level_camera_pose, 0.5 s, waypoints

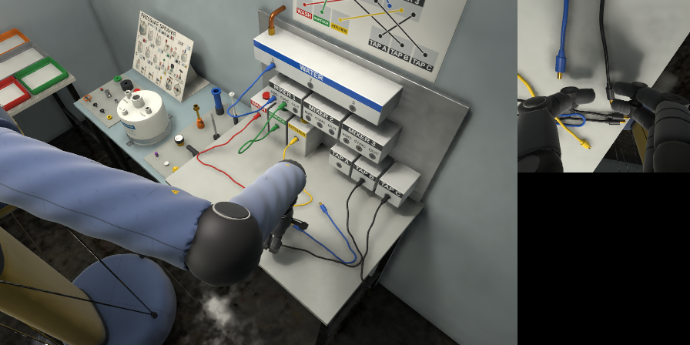R -5 1120 570, -8 100 4, -47 0 -88, 25, tips 0 -24 158, 15 23 160, -15 23 160. Base. Camera 1961, -5 80 60, 100 6 0
R499780393492600504453500412025t500500500i500500500m500500500 B500500500

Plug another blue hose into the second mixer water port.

R517782403494600506432500427025
